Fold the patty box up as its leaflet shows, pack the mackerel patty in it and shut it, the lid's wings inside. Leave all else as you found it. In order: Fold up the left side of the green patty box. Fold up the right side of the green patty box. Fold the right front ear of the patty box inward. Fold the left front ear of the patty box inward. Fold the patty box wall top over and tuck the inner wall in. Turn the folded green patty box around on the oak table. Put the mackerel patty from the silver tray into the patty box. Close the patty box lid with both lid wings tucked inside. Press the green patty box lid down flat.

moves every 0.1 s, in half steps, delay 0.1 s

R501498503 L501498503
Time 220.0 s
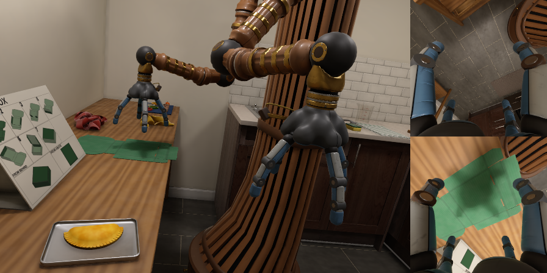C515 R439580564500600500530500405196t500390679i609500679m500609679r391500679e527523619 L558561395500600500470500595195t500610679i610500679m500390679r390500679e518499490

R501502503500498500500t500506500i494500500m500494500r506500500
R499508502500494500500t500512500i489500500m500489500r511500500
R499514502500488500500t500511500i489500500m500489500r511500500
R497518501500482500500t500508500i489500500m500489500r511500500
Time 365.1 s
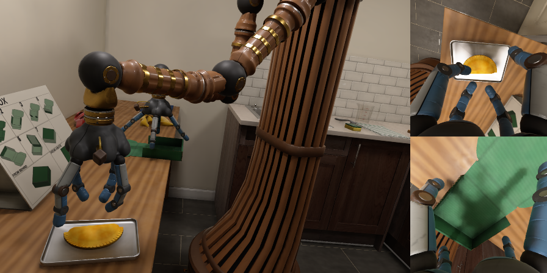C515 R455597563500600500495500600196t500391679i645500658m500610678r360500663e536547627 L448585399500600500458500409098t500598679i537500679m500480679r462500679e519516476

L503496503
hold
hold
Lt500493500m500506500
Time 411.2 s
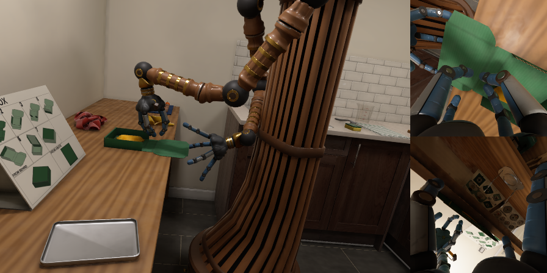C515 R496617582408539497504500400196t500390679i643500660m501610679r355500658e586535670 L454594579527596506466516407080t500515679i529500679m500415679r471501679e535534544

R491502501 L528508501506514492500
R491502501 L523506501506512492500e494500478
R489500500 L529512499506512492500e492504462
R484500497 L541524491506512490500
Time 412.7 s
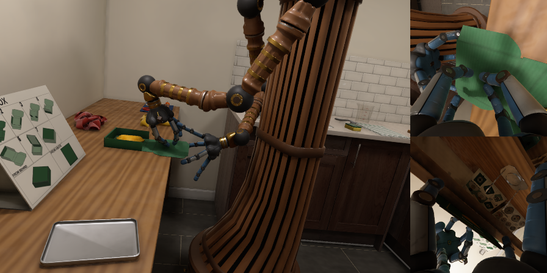C515 R489617582408539497504500400196t500390679i643500660m501610679r355500658e584536668 L470603577541591509452530417080t500515679i529500679m500415679r471501679e538537535

hold
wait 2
L503502499
L503504499
L503504499
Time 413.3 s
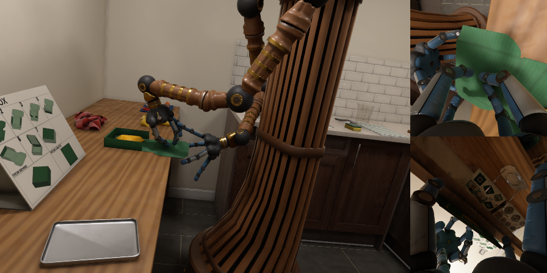C515 R490617582408539497504500400196t500390679i643500660m501610679r355500658e584536668 L470603577541591509452530417080t500515679i529500679m500415679r471501679e538537535

L503502499
L503502499
L503502499
L503502499
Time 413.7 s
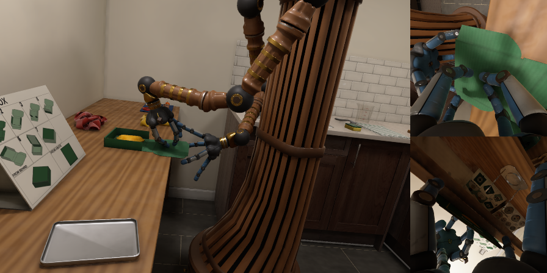C515 R490617582408539497504500400196t500390679i643500660m501610679r355500658e584536668 L470604577541591509452530417080t500515679i529500679m500415679r471500679e538537535

L503504499r499499500
Lr498499500
L503504497r497499501
L505506498r495500501
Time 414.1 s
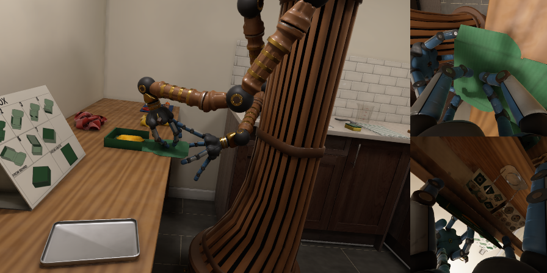C515 R490617582408539497504500400196t500390679i643500660m501610679r355500658e584536668 L470605577541591509452530417080t500515679i529500679m500415679r472500678e538537535

L504508500r493501503
L504508500r492502503
Lt500499500r493503503
L504498500r493505503
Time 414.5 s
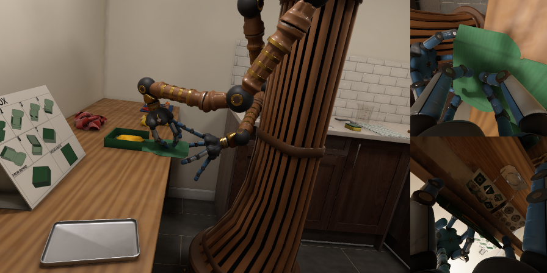C515 R490617582408539497504500400196t500390679i643500660m501610679r355500658e584536668 L470605577541591509452530417080t500515679i529500679m500415679r473499677e538537535

Lr494506503
L503500499r495506503
hold
Lt500501500r496504503
Lr495503503
R499498497 L503504497r494502503
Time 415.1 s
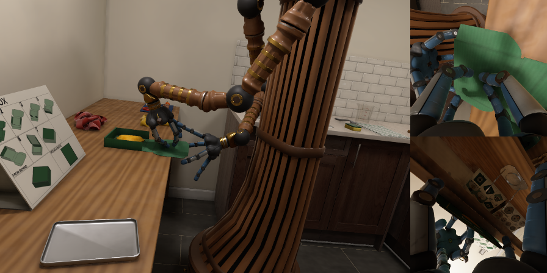C515 R490617582408539497504500400196t500390679i643500660m501610679r355500658e584536668 L470605577541591509452530418080t500515679i529500679m500415679r472501678e538537535

R494496493500502500500 L505506498r493501503
R492494492 Lr491501504
R496494494500502500500 L506508496r490500504
R501492498 Lr488500504
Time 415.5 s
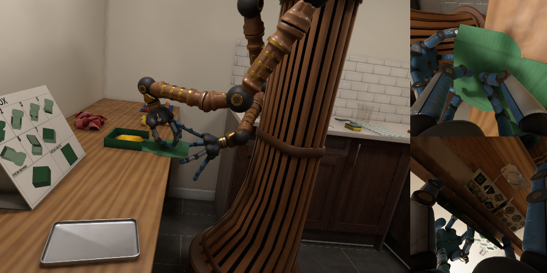C515 R488616581408540498502500400196t500390679i643500660m501610679r355500658e583536667 L470605577541591509452530418080t500515679i529500679m500415679r472500678e538537535

R503490499 L505508498
R502490501 Lr488502504
R500490500 Lr489504504
R501490498m499500500 Lr489505504
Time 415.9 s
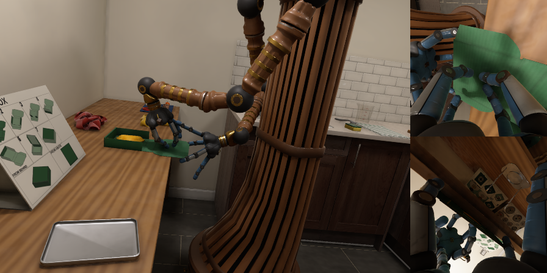C515 R488615581408540498502500400196t500390679i643500660m501610678r355500658e584536667 L470605577541591509452530418080t500515679i529500679m500415679r472499677e538537534

R501486498 Lr490506504
R501484498 Lr490507504
R503484499m497500501 Lr491508504
R503482499
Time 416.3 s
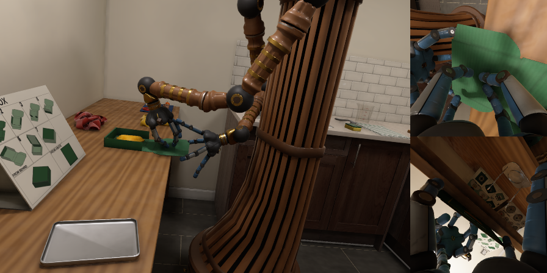C515 R488612581408540498502500400196t500390679i643500660m502610679r355500658e585535668 L469605577541591509452530418079t500514678i529500679m500415679r473499677e538537535

R501482498 Lt500501502r491509504
R501480498m496499500 Lt500502503r491509504
R501480498 Lt500505504
R501484498m495499500 Lt500508504
